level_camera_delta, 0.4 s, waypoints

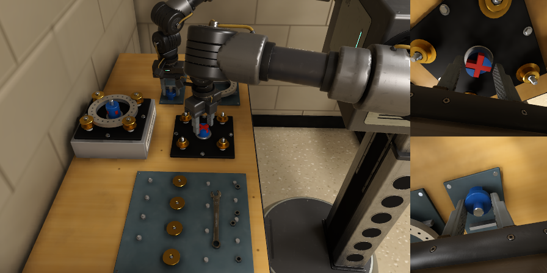R -126 703 1001, 0 100 0, -100 0 7, 39. L -5 686 788, -1 100 0, 73 0 68, 50. Base. Camera 727, 0 68 73, 100 0 0

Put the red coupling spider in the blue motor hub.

R500500500500500500461 L499471496500500500500 B500500500
